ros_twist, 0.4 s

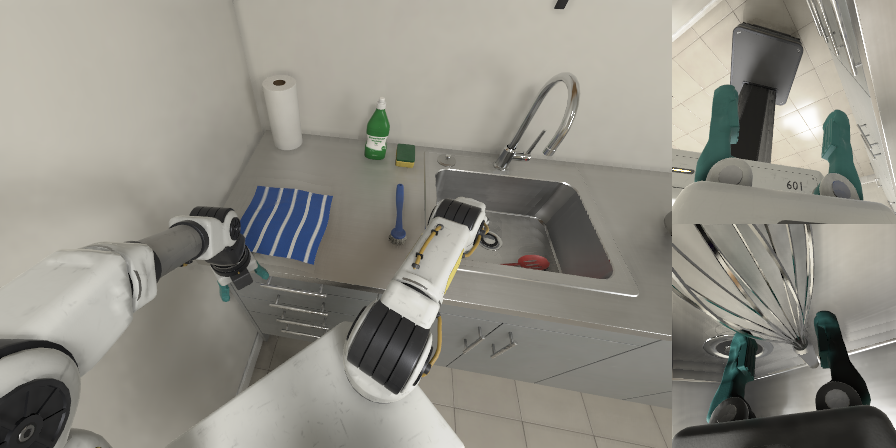R 226 -750 773, 12 -41 -90, 94 35 -3, 49. L 338 -46 1048, 0 0 -100, 0 -100 0, 72. Camera 3 -47 1601, 51 -35 -79, -57 -82 0

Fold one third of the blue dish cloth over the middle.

right_twist: {linear: {x: 0.000, y: -0.001, z: 0.105}, angular: {x: 0.00, y: 0.00, z: 0.00}}
right_gripper: {position: 0.049}
left_twist: {linear: {x: 0.000, y: -0.002, z: 0.106}, angular: {x: 0.00, y: 0.00, z: 0.00}}
left_gripper: {position: 0.072}
